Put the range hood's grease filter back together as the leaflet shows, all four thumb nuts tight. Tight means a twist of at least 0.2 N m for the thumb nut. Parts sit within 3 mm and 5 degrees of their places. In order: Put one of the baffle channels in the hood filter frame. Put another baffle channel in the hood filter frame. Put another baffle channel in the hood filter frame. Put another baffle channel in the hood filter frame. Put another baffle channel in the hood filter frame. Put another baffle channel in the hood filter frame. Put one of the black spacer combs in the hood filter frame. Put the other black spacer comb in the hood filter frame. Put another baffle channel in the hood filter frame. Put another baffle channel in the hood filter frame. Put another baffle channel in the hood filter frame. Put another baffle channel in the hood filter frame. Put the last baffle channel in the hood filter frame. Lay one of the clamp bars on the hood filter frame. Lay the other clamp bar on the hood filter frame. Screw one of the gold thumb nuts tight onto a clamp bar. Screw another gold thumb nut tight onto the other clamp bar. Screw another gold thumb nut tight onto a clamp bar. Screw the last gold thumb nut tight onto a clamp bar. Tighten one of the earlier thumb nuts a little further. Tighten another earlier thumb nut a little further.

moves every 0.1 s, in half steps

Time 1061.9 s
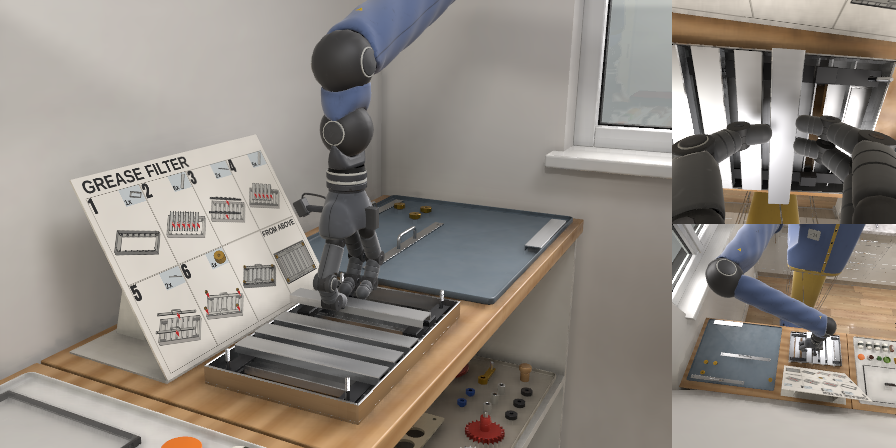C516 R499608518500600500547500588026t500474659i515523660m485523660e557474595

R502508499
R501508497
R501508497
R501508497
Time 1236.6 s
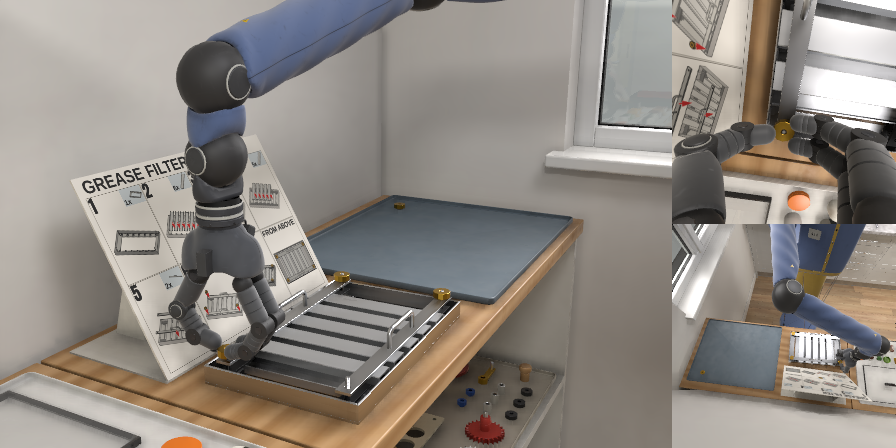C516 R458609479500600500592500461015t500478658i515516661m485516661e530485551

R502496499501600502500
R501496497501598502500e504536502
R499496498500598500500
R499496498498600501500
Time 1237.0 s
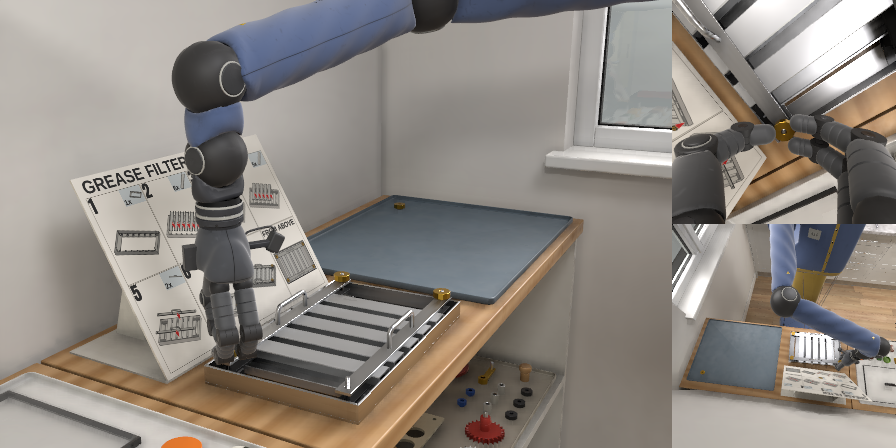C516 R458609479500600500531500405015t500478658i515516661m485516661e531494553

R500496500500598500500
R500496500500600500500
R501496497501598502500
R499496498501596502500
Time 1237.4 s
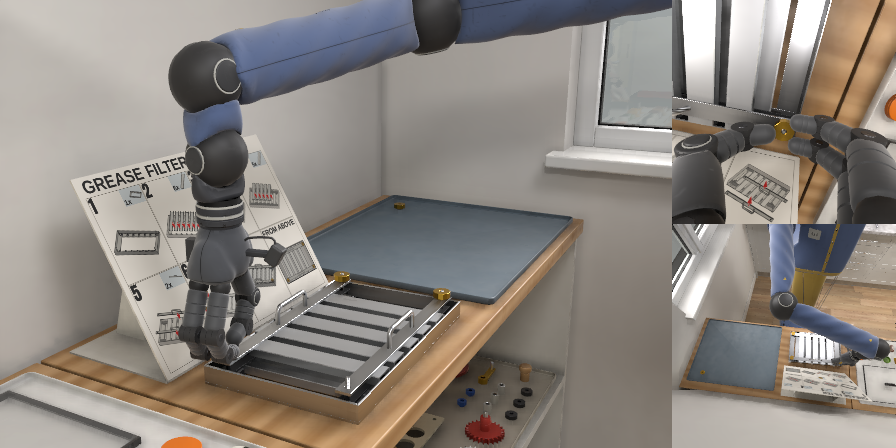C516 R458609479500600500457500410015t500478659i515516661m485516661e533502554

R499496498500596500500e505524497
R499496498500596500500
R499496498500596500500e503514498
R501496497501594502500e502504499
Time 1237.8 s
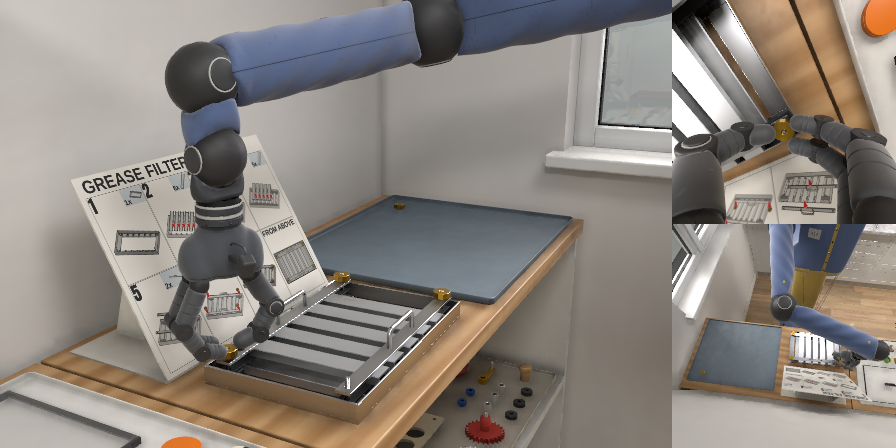C516 R458610479500600500407500462015t500478659i515516661m485516661e534507553

R502496499501594502500e500496500
R502496499498594501500t500507497i500492495m500492495e498496501
R502496499498596501500e498498501
R501496497500590500500e501504497
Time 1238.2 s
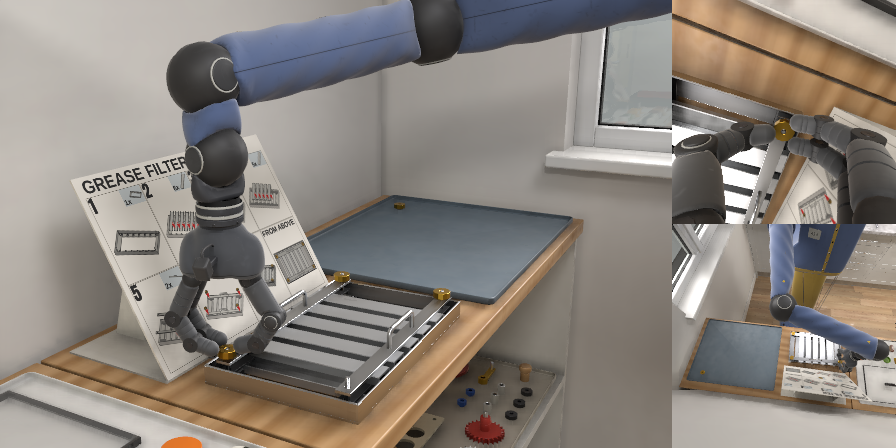C516 R458610479500600500403500524015t500478659i515516661m485516661e534506554

R501496497500558500500
R501496497501520502500
hold
hold
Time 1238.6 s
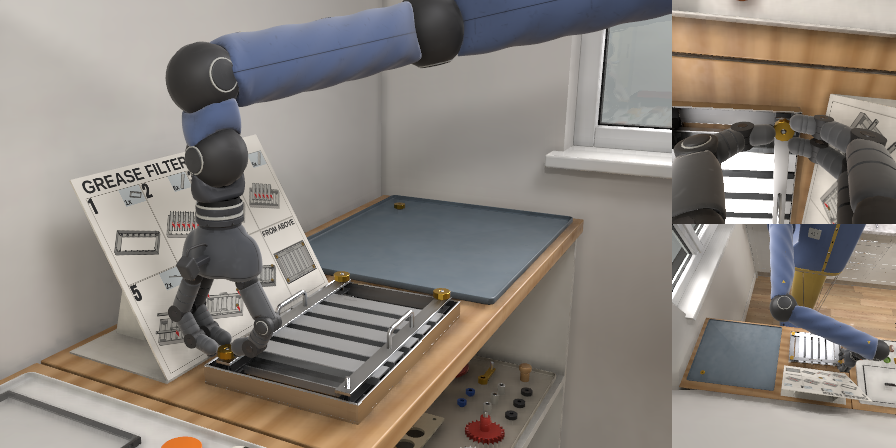C516 R458610479500600500413500549015t500478659i515516661m485516661e534507553

Rt500505498i500494496m500494496e497486499
R501498497500494500500t500502500i500497499m500498499e496472501
R501498497500462500500t500499500i500501500m500501500e491460497
R501498497500426500500t500498500i500502500m500502500
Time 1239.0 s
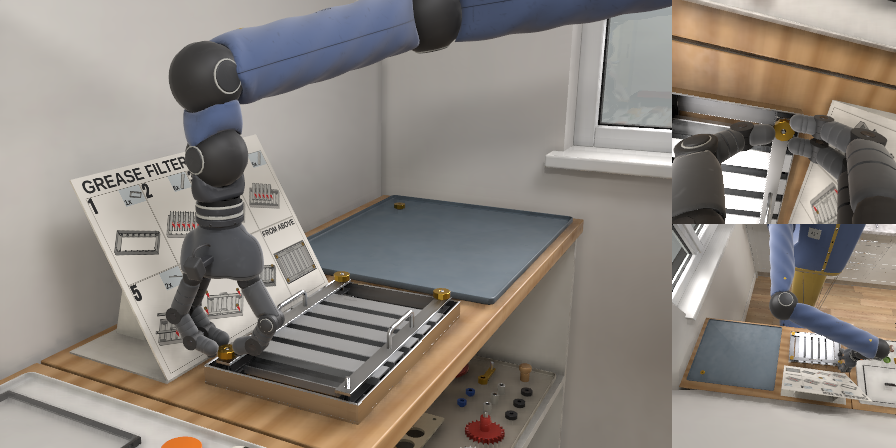C516 R458609479500600500405500530016t500478659i515516661m485516661e533501553

R501498497500410500500t500496500i500504500m500504500e492466496
R502500499502406499500t500496500i500505500m500504500
R502498499500404500500
R503498498500402500500t500499500i500503500m500504500e494466495
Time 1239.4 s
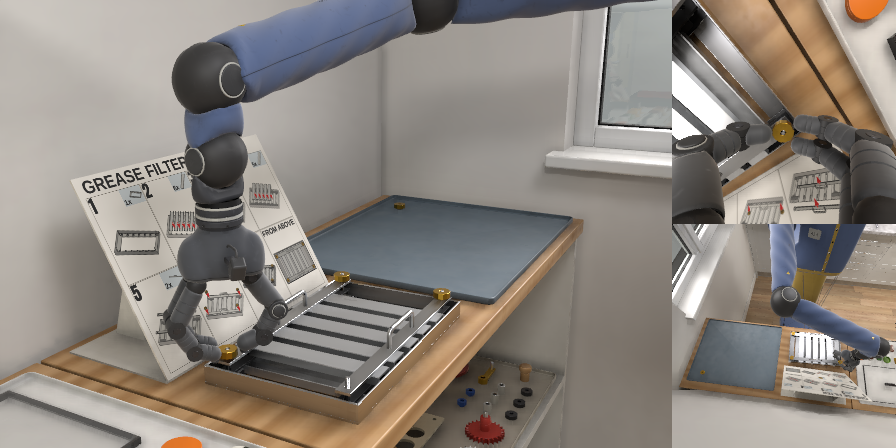C516 R458610479500600500409500459024t500474659i515521661m485520661e531494553

R503496501500402500500t500502500i500502499m500502499
R502496499499402498500t500503500i500501499
R500498500500402500500e491458487
R502498499500400500500
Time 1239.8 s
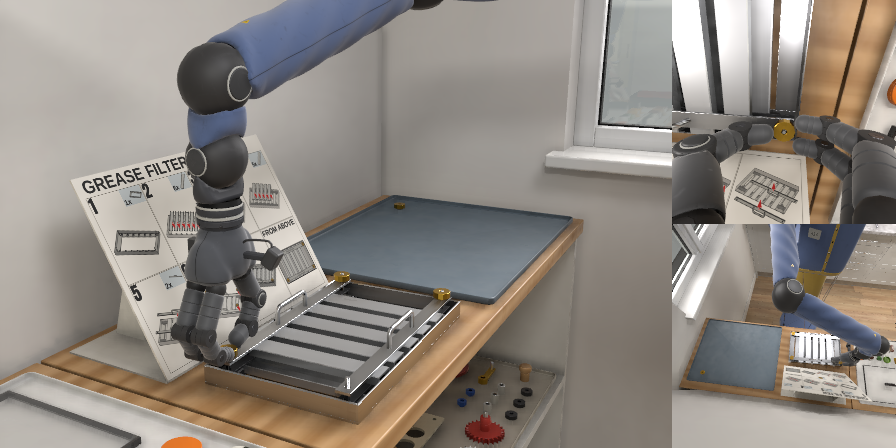C516 R458610479500600500463500407023t500476659i515522660m485522660e530485551

R502496496500402500500
R503496498500410500500
R502498499500416500500e496480491
R500498500500412500500
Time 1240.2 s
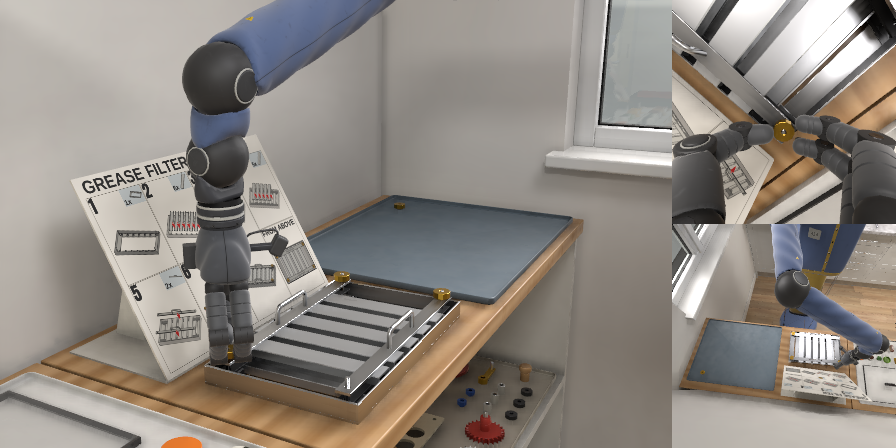C516 R458610479500600500531500405023t500476659i515522660m485522660e529477549

R502498499502402499500
R501496497500398500500
R502498496499398498500e493456473
R502498499500398500500
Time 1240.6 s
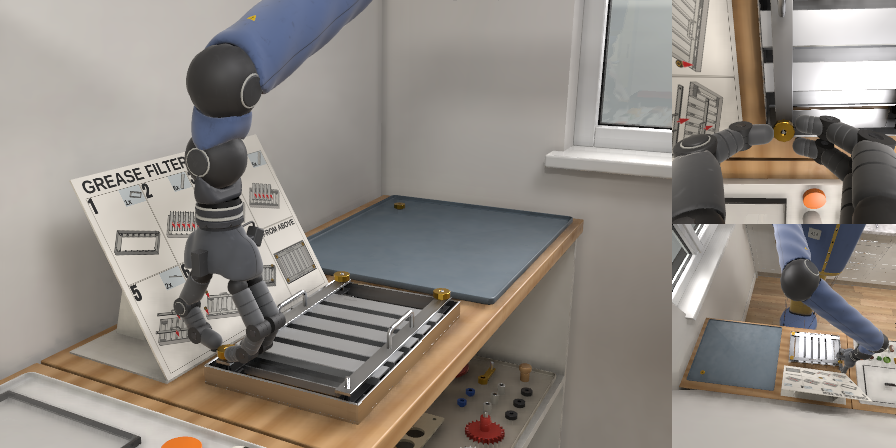C516 R458610479500600500589500454023t500476659i515522660m485522660e527468544

R502498499500398500500
R502498499500398500500e495456465
R502496499500398500500
R502496499500396500500
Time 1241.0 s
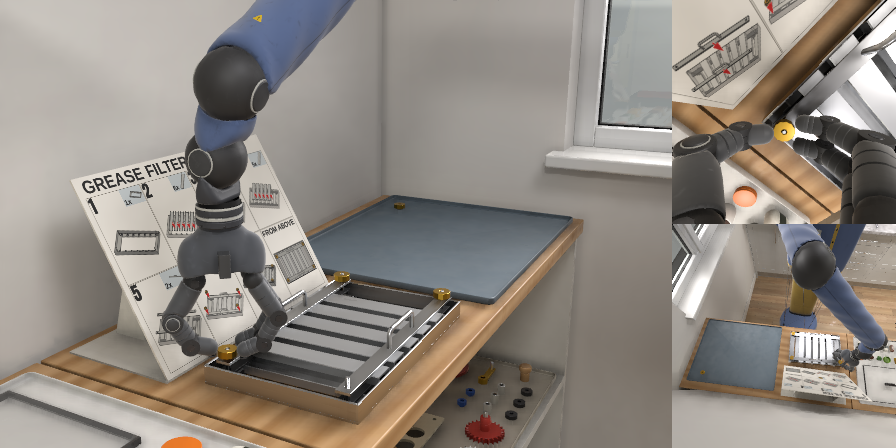C516 R458610479500600500595500531023t500476659i515522660m485522660e526457535

R503498501500398500500e496460456
R504498499500398500500
R502496499500400500500
R500496500499406498500
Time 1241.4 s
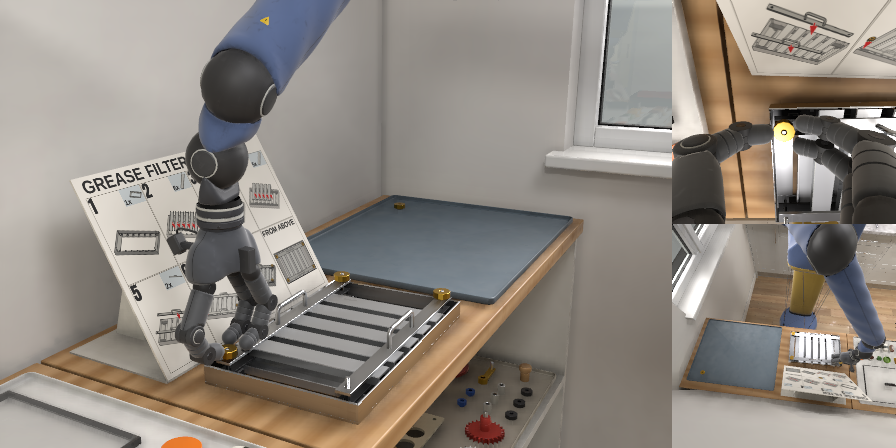C516 R458610479500600501547499588023t500476659i515522660m485522660e526447525

R502498499499412498500e500488478
R501498502498418501500e498504501
R503498501498420501500e500508510
R503496501500418500500e499508506
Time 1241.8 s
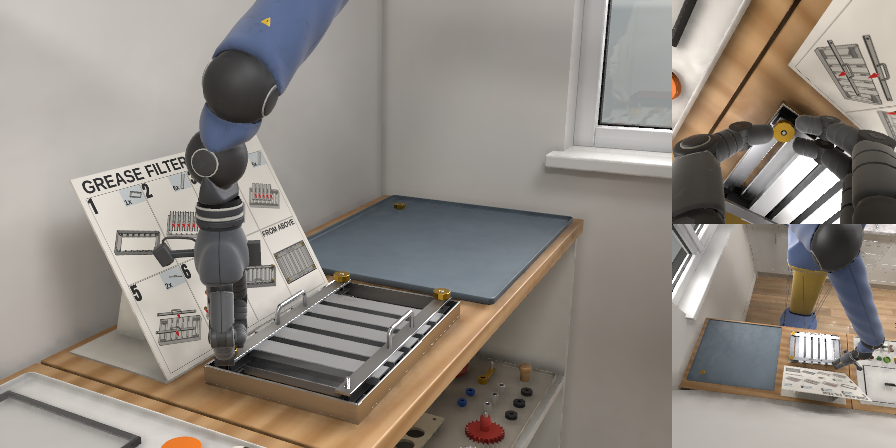C516 R458610479500600500484500599023t500476659i515522660m485522660e526445523

R503498498500418500500e498506497
R502498499500418500500e499504498
R502498499500420500500e497514507
R502498499500418500500e498510504
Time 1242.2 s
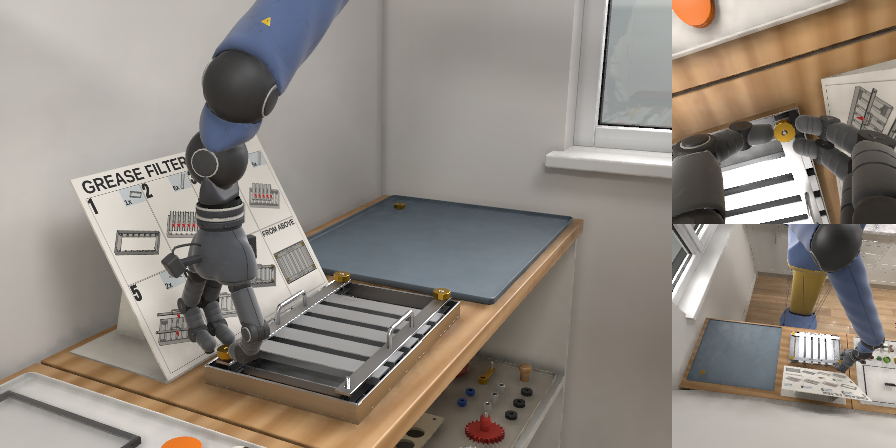C516 R458610479500600500429500571023t500476659i515522660m485522660e526445523

R503498501500422500500e498510504
R502496499500450500500e499510506
R502496499500482500500
hold
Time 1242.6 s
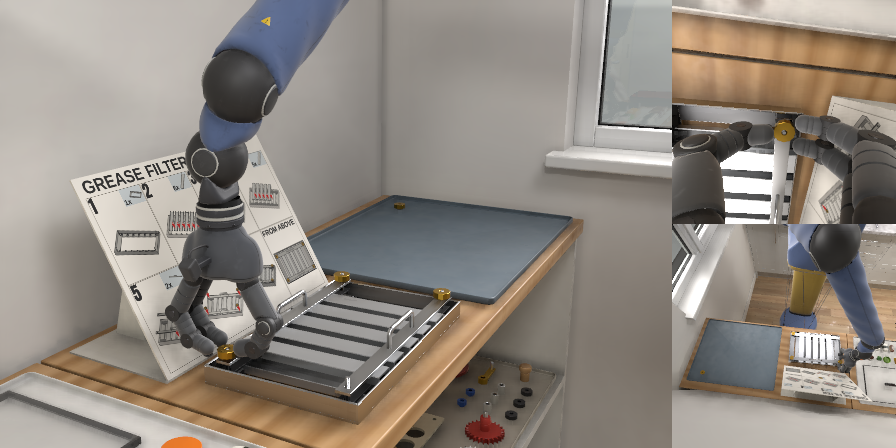C516 R458609479500600500411500546023t500476659i515522660m485522660e526445524

hold
Rt500503500i500497500m500496500
Rt500505500i500495500m500495500
Rt500501500i500495500m500495500
Rt500499500i500495500m500495500
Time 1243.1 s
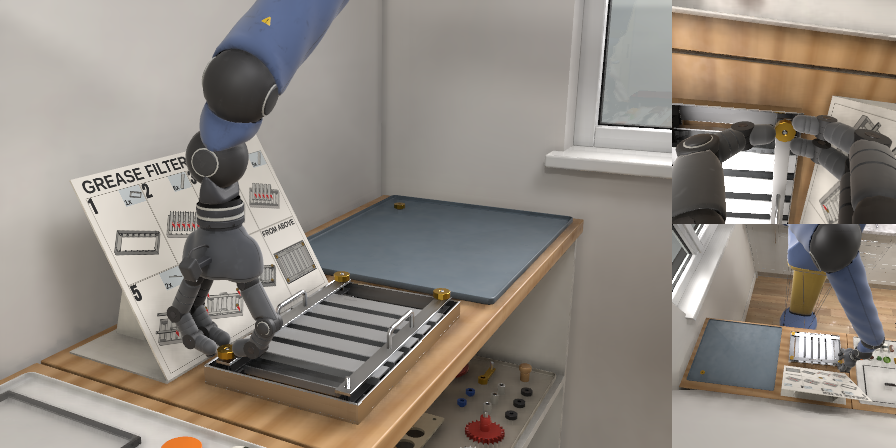C516 R458609479500600500411500546017t500479659i515518660m485518660e526445524

Ri500495500m500499500
Ri500499500
Rt500504498i500499499m500498499
Rt500507497i500497498m500496498
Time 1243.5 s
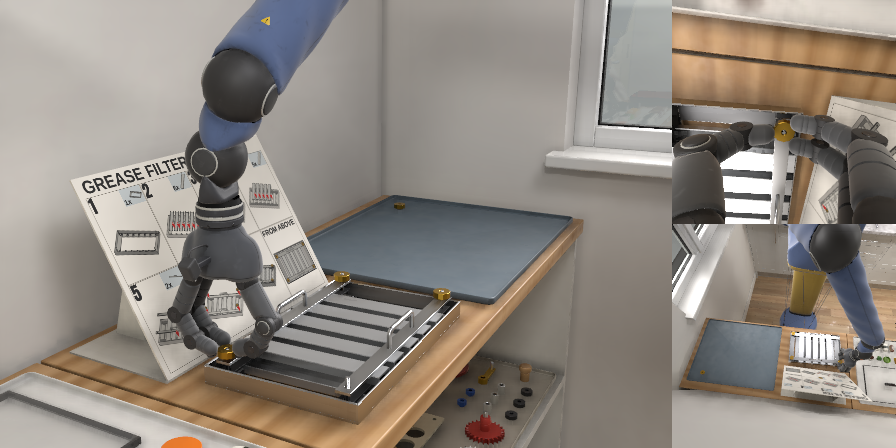C516 R458609479500600500411500546016t500478658i515517660m485517660e526445524

R502498499500504500500e498516511
R502498499500538500500i500495498m500495498e497548546
R502498499500580500500t500506498m500494497
R503500501500600500500t500506497i500494497m500492496
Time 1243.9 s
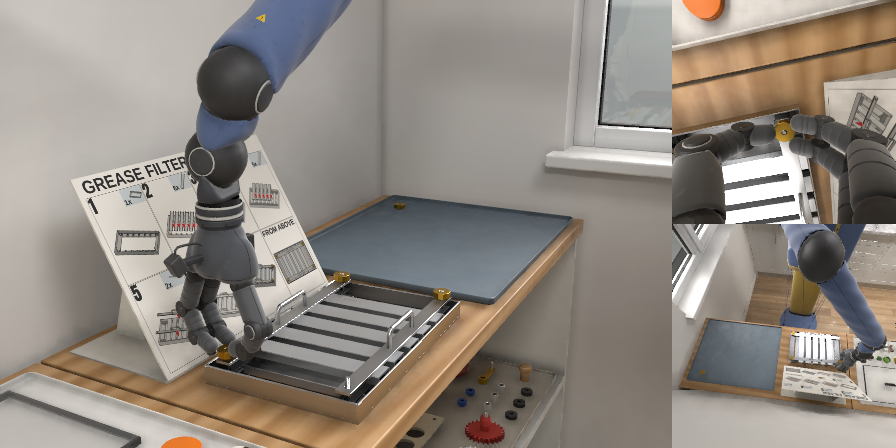C516 R458609479500600500436500577015t500479658i515517661m485517661e526452531

R502500499501606502500t500507497
R503498498501606502500
R503498498500610500500
R503498498500610500500
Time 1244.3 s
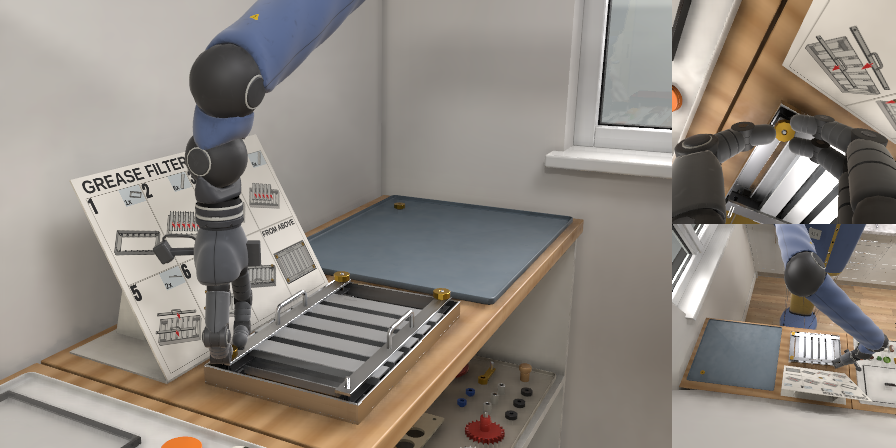C516 R458609479500600500513500599015t500479658i515516661m485517661e527463541

R503498498500606500500
R503498498500606500500
R503498498500604500500
R503498498501596502500
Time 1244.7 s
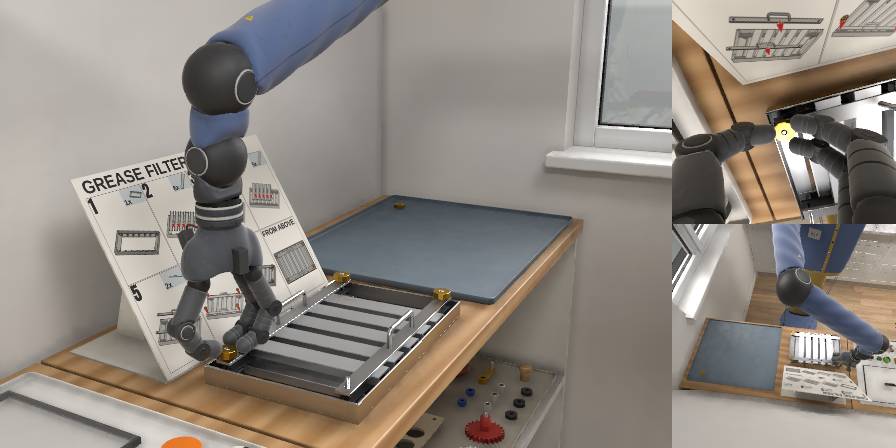C516 R458609479500600500580500560015t500479658i515516661m485517661e528474547

R503498498501588502500e501530509
R502498496500586500500
R502498496500590500500
R502498496500598500500
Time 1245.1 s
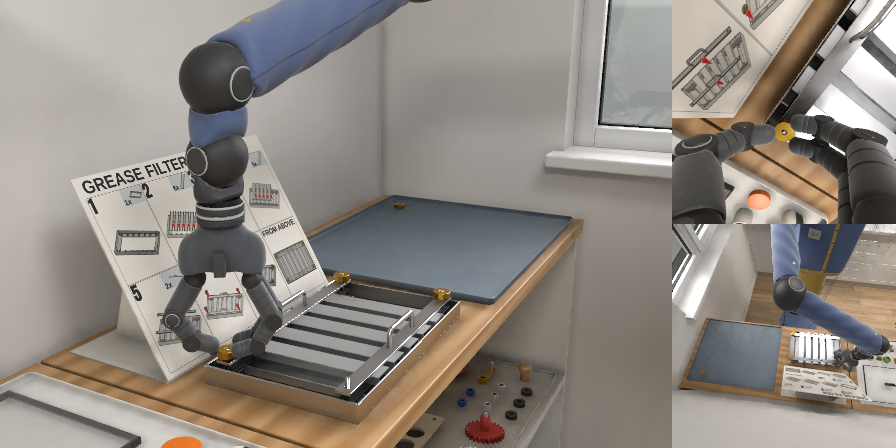C516 R458610479500600500600500505015t500479658i515516661m485517661e529482550

R502498496500602500500
R502498496500600500500e506540505
R501498497500600500500
R501498497500600500500
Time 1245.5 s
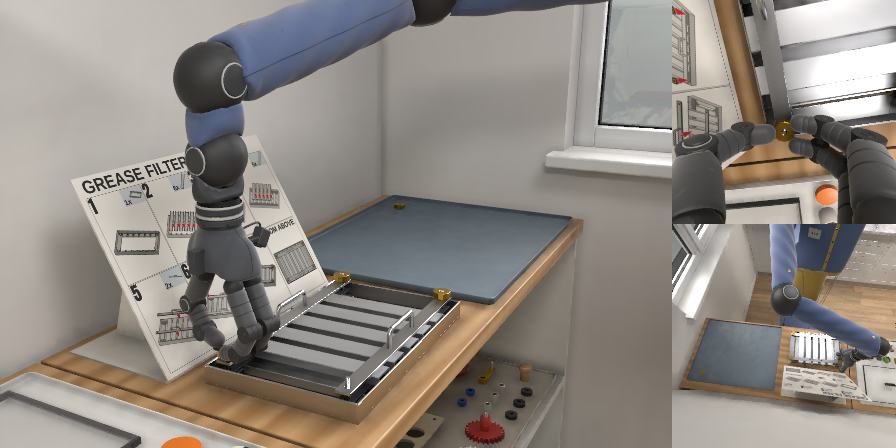C516 R458610479500600500575500434015t500479658i515516661m485517661e531491552

R501496497500596500500i500493496
R499496496500596500500
R499496496501598502500
R499496496501598502500
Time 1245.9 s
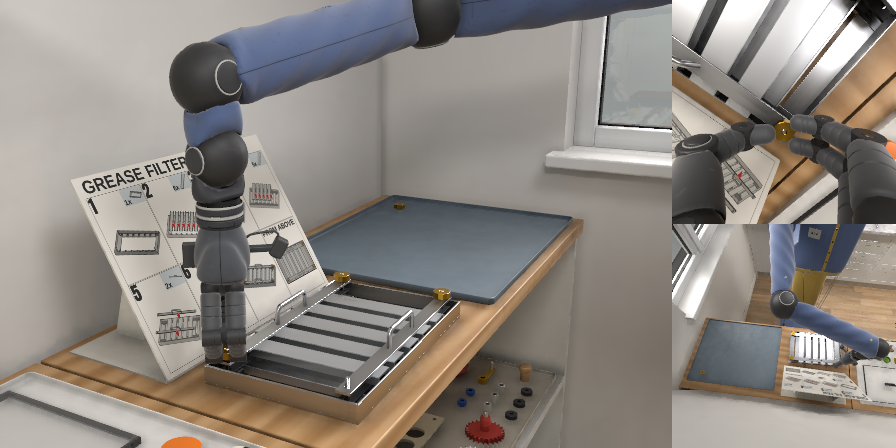C516 R459610479500600500501500400015t500479659i515516661m485517661e532500553

R499496498500596500500e503526498
R499496498498596501500
R499496498501596502500
R499496498500596500500e500518493
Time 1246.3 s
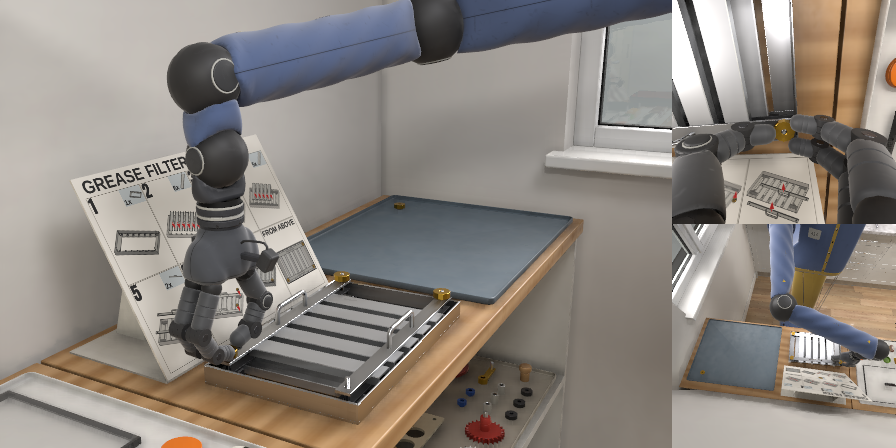C516 R459610479500600500440500420015t500479659i515516661m485517661e534506553

R499496498500590500500e499506496
R499496498501560502500
R499496498501524502500
hold
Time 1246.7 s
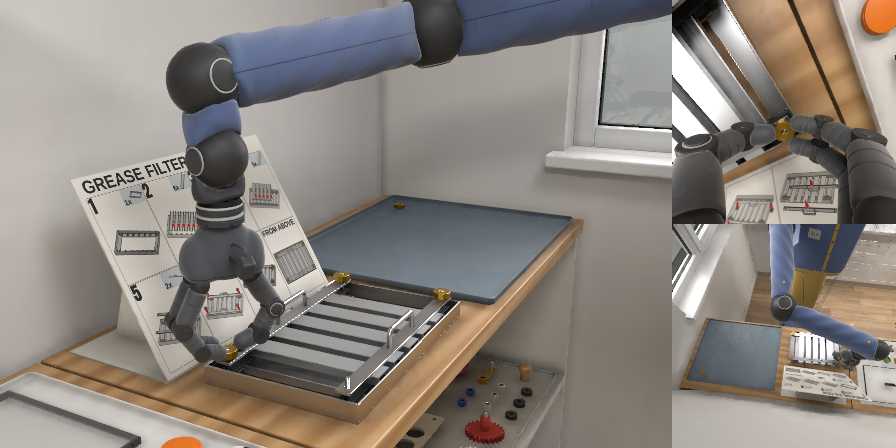C516 R459610479500600501411500455015t500479659i515516661m485517661e534507553

hold
Rt500504498i500496497m500495497e496486498
R499498498500492500500t500501500i500499500m500499500
R499498498500456500500t500499500i500501500m500501500e493474497
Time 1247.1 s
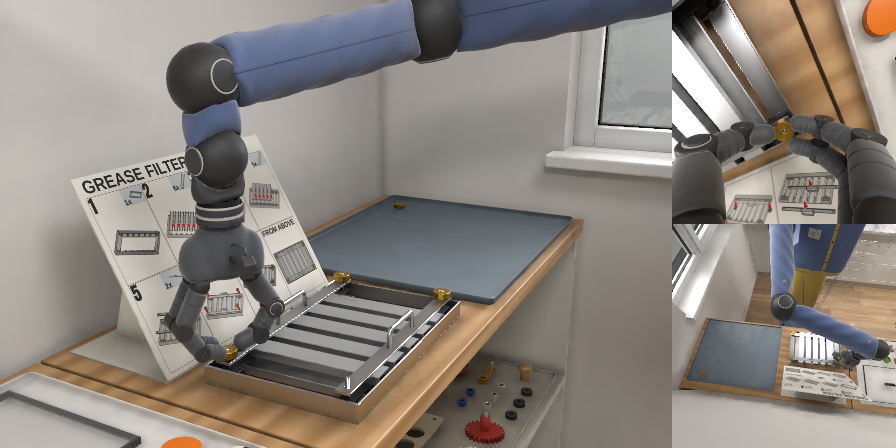C516 R458610479500600500413500450016t500478658i515516661m485516661e533505553

R501498497500420500500t500497500i500503500m500503500
R501498497500402500500t500496500i500504500m500505500
R501498497500398500500i500504500
R502498499500400500500t500501500i500504500m500504500e492464496
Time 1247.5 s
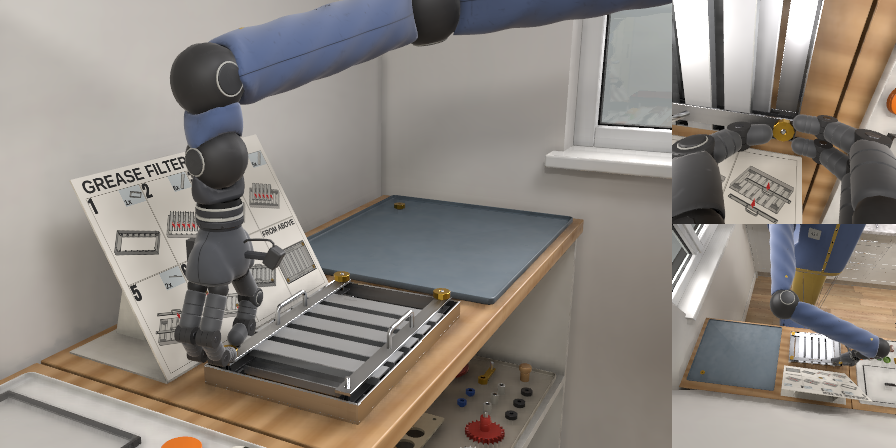C516 R458610479500600500469500405023t500475659i515520661m485521661e532499553

R502496499500402500500m500502499
R502496499500402500500
R502498499499404498500i500500499m500500499
R502498499499402498500e493460490
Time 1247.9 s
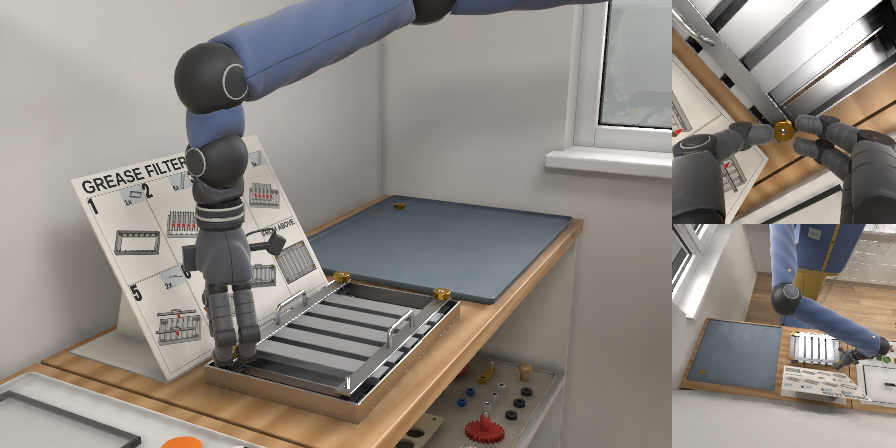C516 R458610479500600500542500409023t500477659i515522660m485522660e531490552

R502498499500402500500
R502498499500402500500
R502498496500400500500
R502496496500400500500
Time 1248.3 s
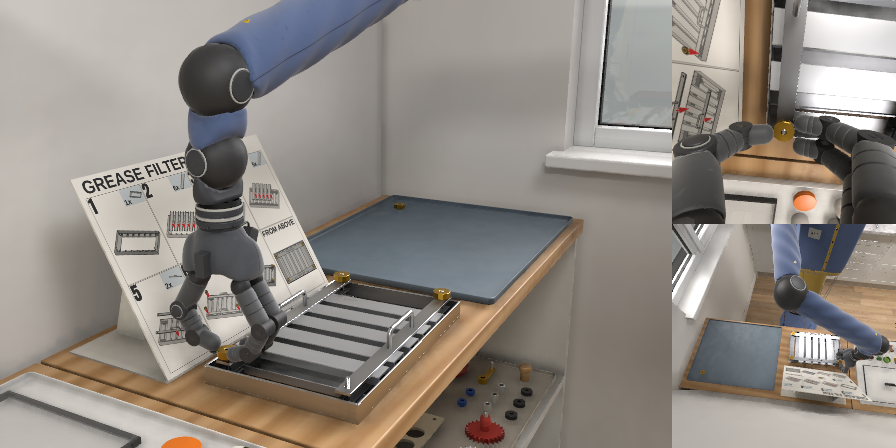C516 R458610479500600500593500464023t500477659i515522660m485522660e529481550

R502496499500398500500e492452478
R502498499500398500500
R502498499500398500500
R502496499500396500500
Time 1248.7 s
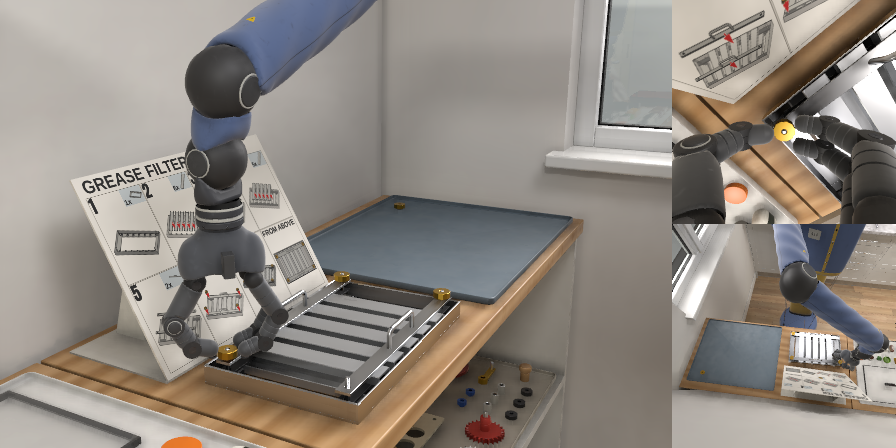C516 R458610479500600500595500532023t500477659i515522660m485522660e527470544

R502496499500396500500
R502498499500394500500e494454467
R503498501500394500500
R502496499499394498500
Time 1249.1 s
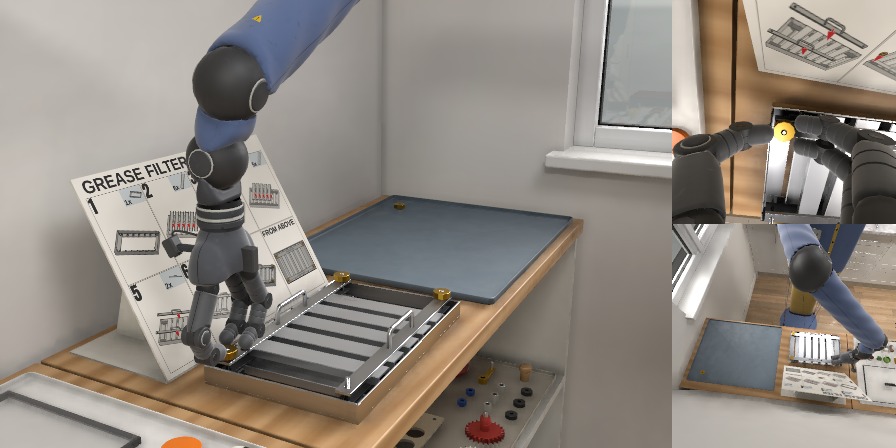C516 R458610479500600500533500594023t500477659i515522660m485522660e526459537

R502498499499426498500
R502498499500468500500
hold
hold
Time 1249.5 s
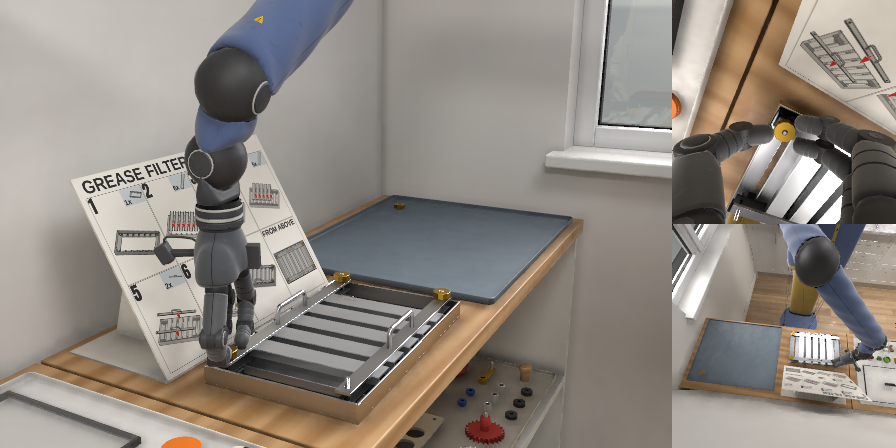C516 R458610479500600500509500600023t500477659i515522660m485522660e526455533

Rt500502500i500499500m500499500
Rt500505500i500495500m500495500
hold
Rt500499500i500495500m500495500
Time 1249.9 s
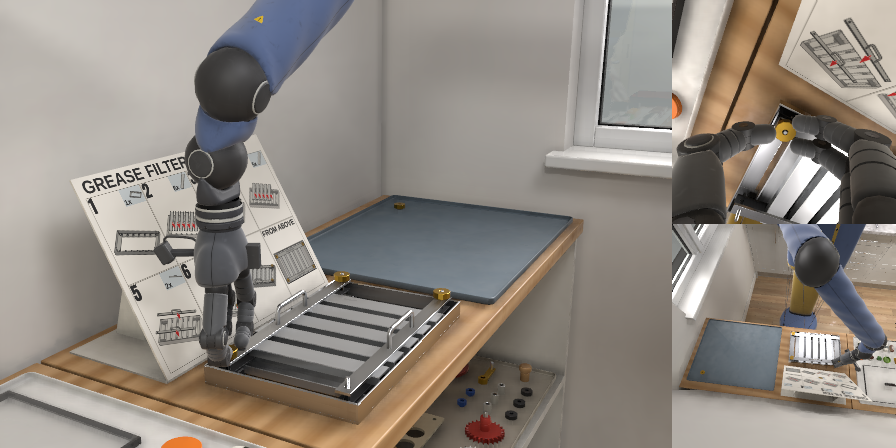C516 R458610479500600500510500600017t500479659i515519660m485518660e526455534

Ri500499500m500495500
Rt500501499m500499500
R502498499t500507497i500496498m500497498
Rt500512494i500492496m500494496
Rt500509496i500494497m500495497
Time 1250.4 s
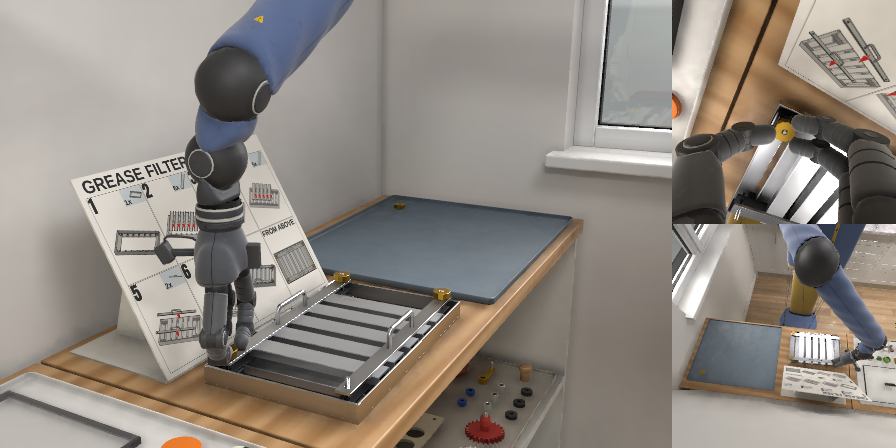C516 R458610479500600500510500600016t500479658i515518660m485517660e526455534

R502498499500522500500i500493496m500494496e502530523
R501498497498550501500e504572551
R500498500498566501500t500508496i500492496m500493496e506580554
R501498502500572500500t500509495i500490495m500491495
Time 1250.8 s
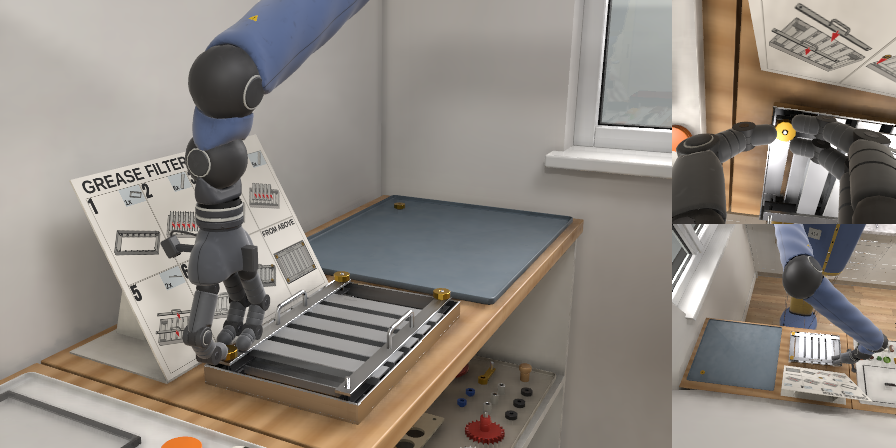C516 R458610479500600499546501589015t500480658i515518660m485518660e527465542

R502498499503572501500t500511494i500489494m500490494
R502498499503572501500m500490494
R502496499500570500500
R502496499498570501500
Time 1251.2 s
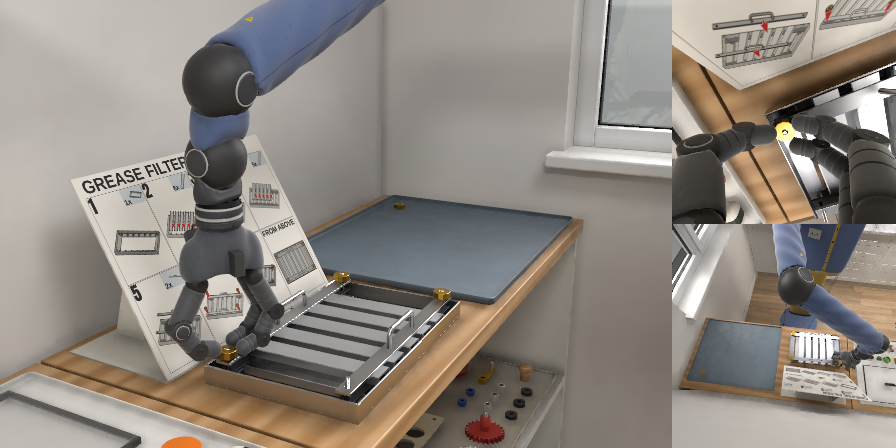C516 R458610479500600500585500552015t500480658i515518660m485518660e528473546

R502496499500572500500
R502496499500572500500e502528506
R502496499500570500500
R502496499500570500500e501524504
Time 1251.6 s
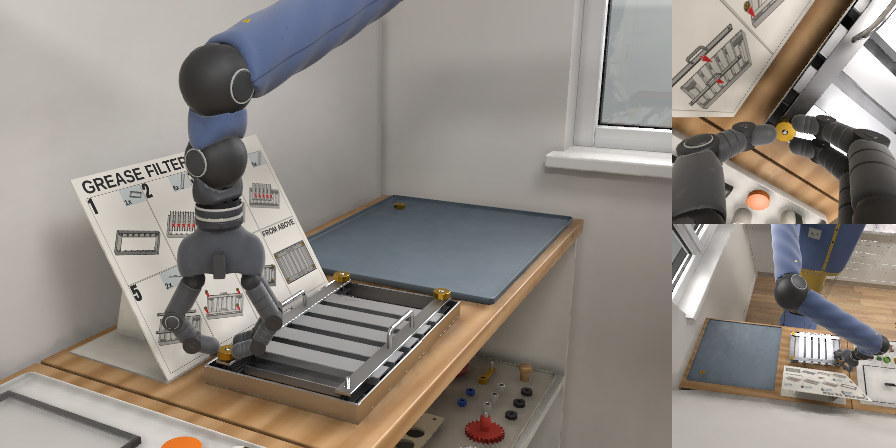C516 R458610479500600500600500506015t500480658i515518660m485518660e529480549

R502496499500570500500
R502496499500570500500
R502496499500570500500e502524503
R502496499500570500500e498504497
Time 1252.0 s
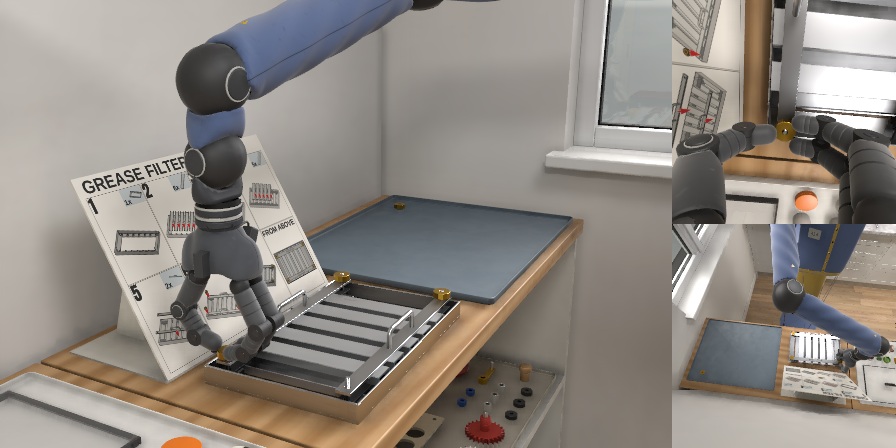C516 R458610479500600500586500448015t500480658i515518660m485518660e530485551

R502496499500550500500
hold
R502496499500504500500
hold
hold
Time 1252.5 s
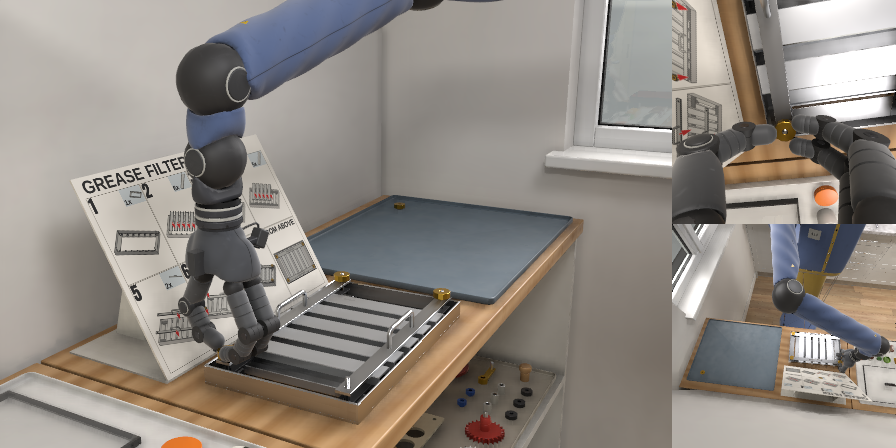C516 R458610479500600500576500435015t500480658i515518660m485518660e530485551

R502496499500520500500e498504497
R502496499500548500500e498508497
R502496499501562502500e497498495
R502496499501566502500
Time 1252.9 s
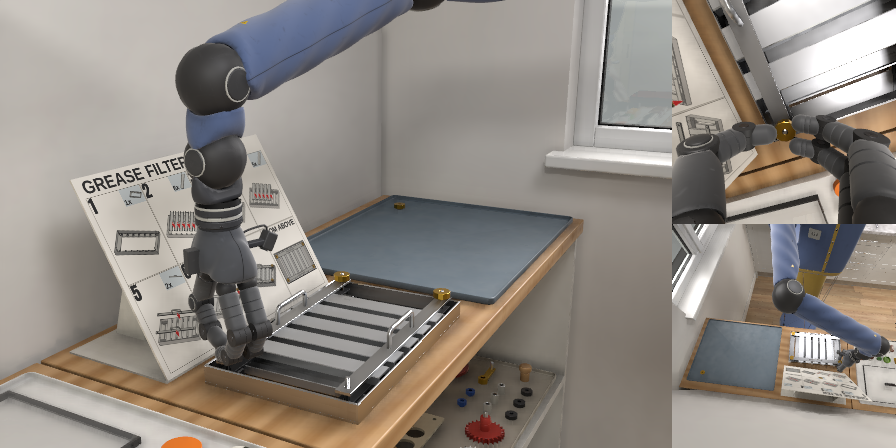C516 R458610479500600500554500416015t500480658i515518660m485518660e530485551

R502496499500566500500e504510502
R502496499500566500500e499494496
R501496497500568500500e501498497
R501496497500568500500e501498497
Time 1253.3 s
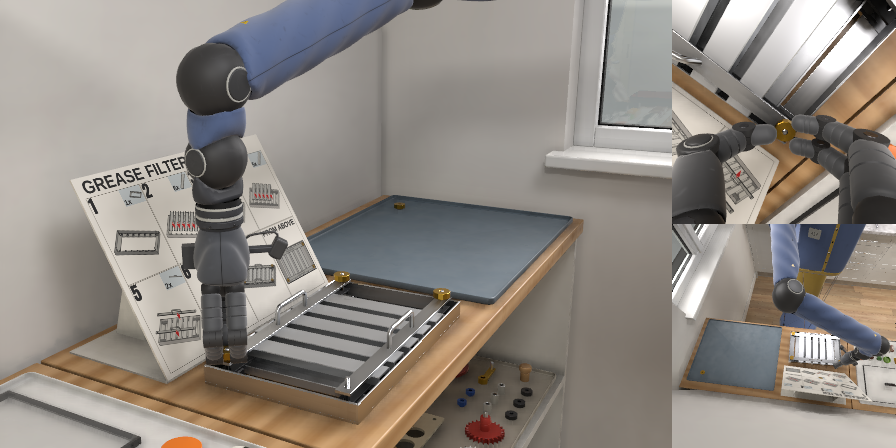C516 R458610480500600500506500400015t500480658i515518660m485518660e530485551

R501496497500566500500e499496496
R501496497501566502500
R501496497501568502500e503504501
R501496497498568501500e500494500
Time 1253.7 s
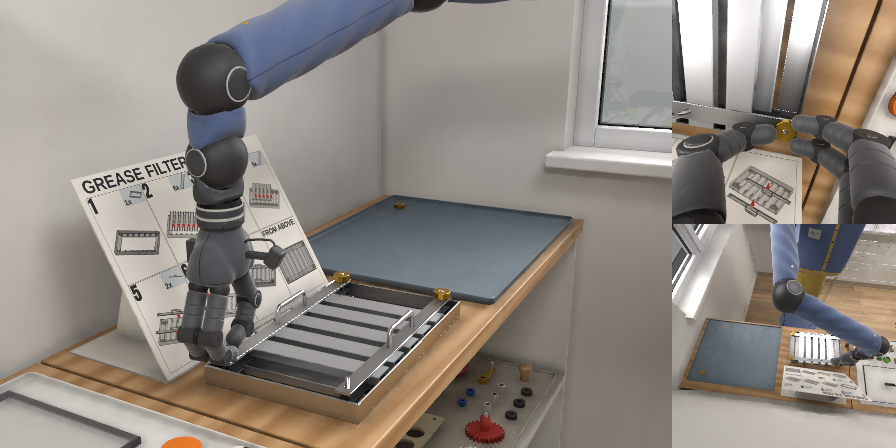C516 R458610480500600501463501407015t500480658i515518660m485518660e530485551

R501496497498566501500
R501496497500566500500e498506497
R501496497500566500500e499494496
R501496497500566500500
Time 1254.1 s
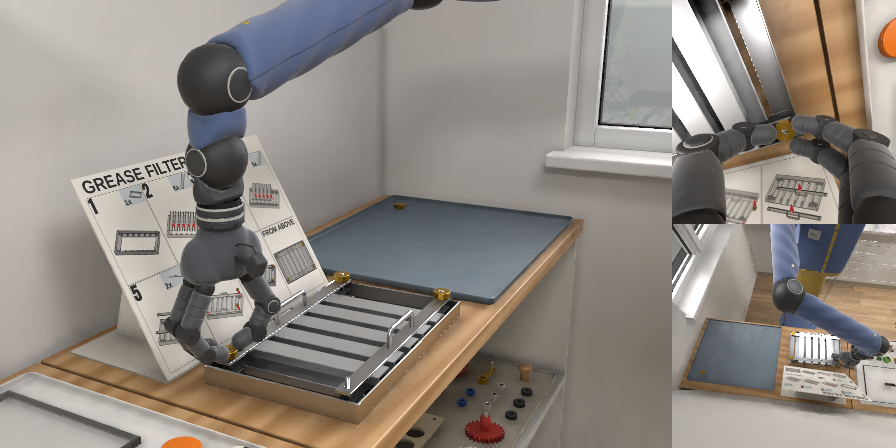C516 R458610479500600500422500437015t500480658i515518660m485517660e530485551

R501496497500548500500
hold
hold
Rt500510495
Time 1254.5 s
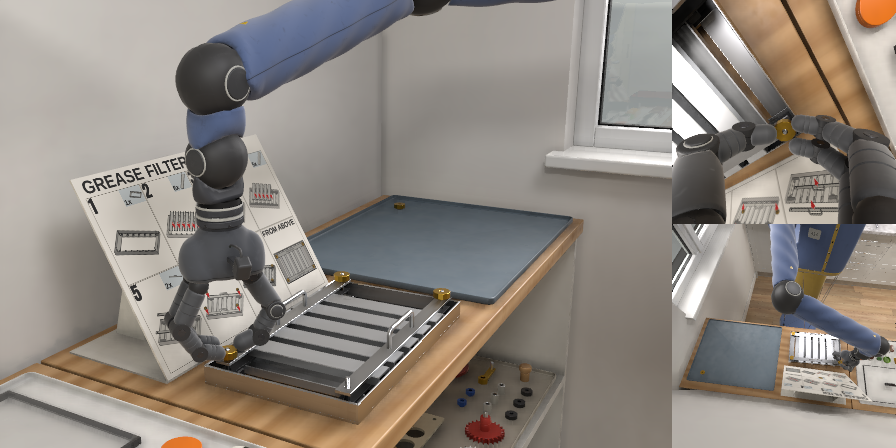C516 R458610479500600500408500461015t500480659i515518660m485517660e530487551

R501498497501494502500t500505498i500495498m500496498
R499498496500458500500t500499500i500501500m500501500
R499498496500420500500t500498500i500502500m500502500e493470486
R499498496500400500500t500497500i500503500m500504500
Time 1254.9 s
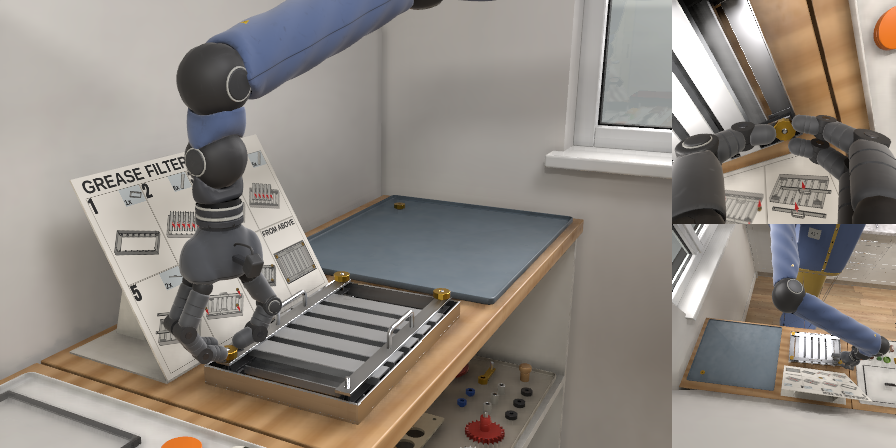C516 R458610479500600500424500435017t500478658i515519660m485517660e529483550

R501500497500394500500i500503500e490454482
R502500499500394500500t500498500
R502498499500396500500e493454476
R502498499500396500500
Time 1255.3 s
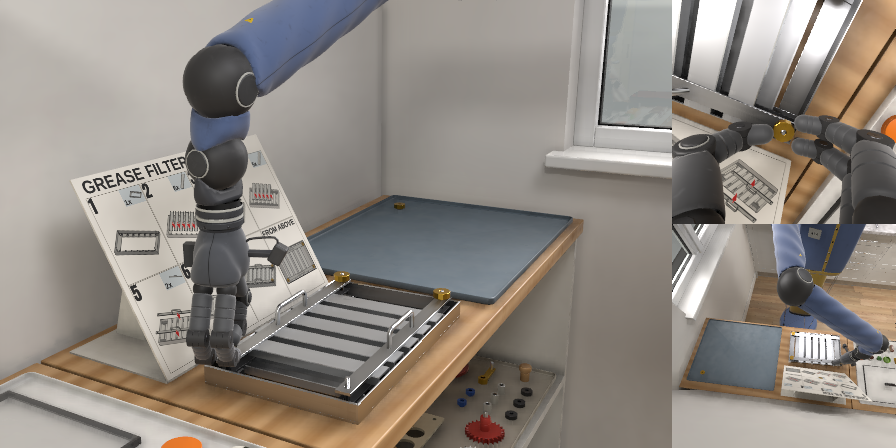C516 R458610479500600500484500401022t500476659i515521660m485521660e528472546

R502496499500396500500e493454468
R502496499500396500500
R503498498500392500500t500501500m500501500
R503498501500416500500e496464473
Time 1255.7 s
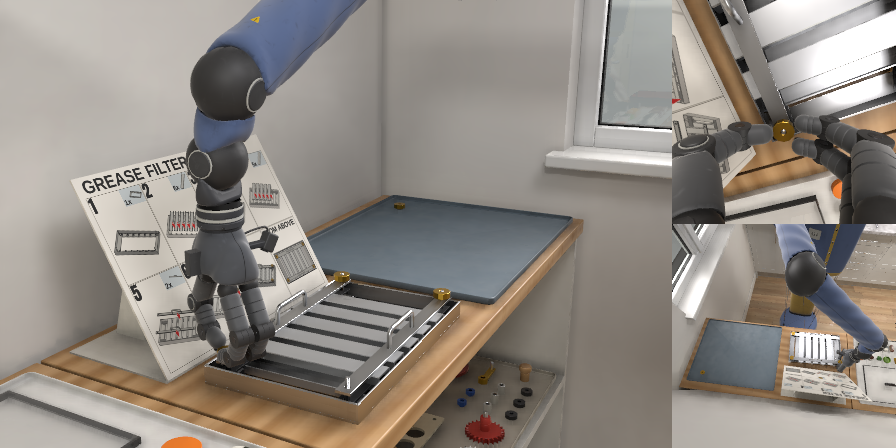C516 R458610479500600500569500427023t500475659i515522660m485521660e527462539

R502496499500462500500
hold
hold
hold
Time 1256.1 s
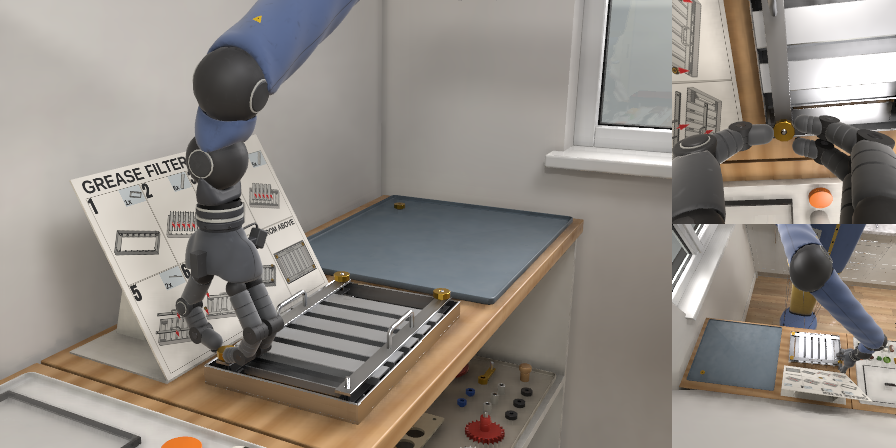C516 R458610479500600500580500440023t500476659i515522660m485522660e526459537

Rt500505500i500495500m500495500
hold
Rt500501500i500495500m500495500
Rt500499499i500494499m500495500
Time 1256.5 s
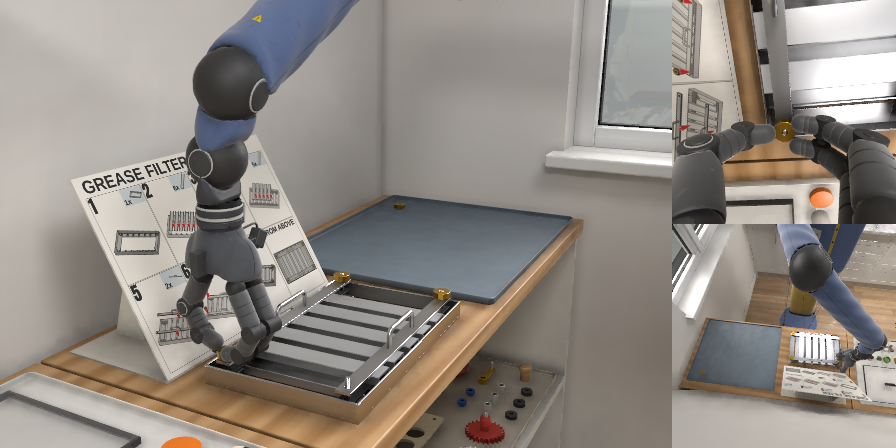C516 R458610479500600500580500440016t500478659i515518661m485518660e526459537

Rt500502499i500498499m500499500
Rt500508496i500495497m500496497
Rt500513493i500492495m500493495
Rt500514493i500490494m500491495
